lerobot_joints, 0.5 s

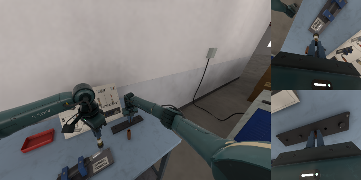R joints 65 17 -63 46 -120 86 21, 607 -197 34, 0 0 -100, 6 -100 0, 8. L joints 87 19 -81 99 -91 97 -158, 423 19 211, -1 -2 -100, 84 55 -2, 8. Torso joints 456. Base. Camera 114 -35 573, 82 -34 -46, -39 -92 0
{"right_j1.pos": 64.9, "right_j2.pos": 16.9, "right_j3.pos": -62.8, "right_j4.pos": 45.6, "right_j5.pos": -120.2, "right_j6.pos": 86.3, "right_j7.pos": 20.7, "right_grip.pos": 7, "left_j1.pos": 86.7, "left_j2.pos": 19.0, "left_j3.pos": -81.3, "left_j4.pos": 98.6, "left_j5.pos": -91.3, "left_j6.pos": 97.0, "left_j7.pos": -157.6, "left_grip.pos": 7, "t1.pos": 456.5, "forward.pos": 0.0, "left.pos": 0.0, "turn_left.pos": 0.0}

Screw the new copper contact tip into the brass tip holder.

{"right_j1.pos": 67.4, "right_j2.pos": 18.7, "right_j3.pos": -63.5, "right_j4.pos": 49.8, "right_j5.pos": -118.3, "right_j6.pos": 89.9, "right_j7.pos": 11.7, "right_grip.pos": 0, "left_j1.pos": 86.3, "left_j2.pos": 19.1, "left_j3.pos": -80.7, "left_j4.pos": 98.5, "left_j5.pos": -91.5, "left_j6.pos": 97.3, "left_j7.pos": -94.1, "left_grip.pos": 5, "t1.pos": 456.5, "forward.pos": 0.0, "left.pos": 0.0, "turn_left.pos": 0.0}
